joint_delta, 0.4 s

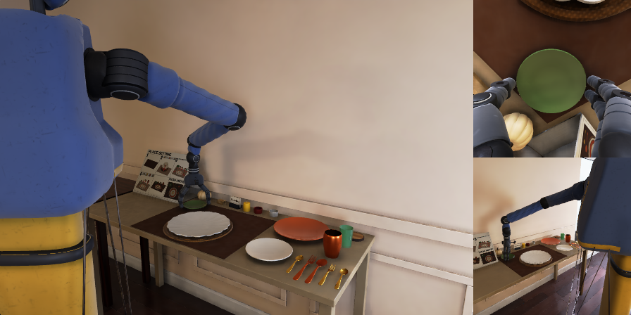R joints 69 41 -94 74 -68 -11 17, 831 -359 30, 1 0 -100, -25 97 0, 135, tips 0 -81 177, 15 76 178, -15 77 179. Torso joints 869. Base. Camera -981 -546 676, 98 -3 -21, -3 -100 0

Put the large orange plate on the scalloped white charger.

R511507506516484501509508t500497500i500506500m500504500
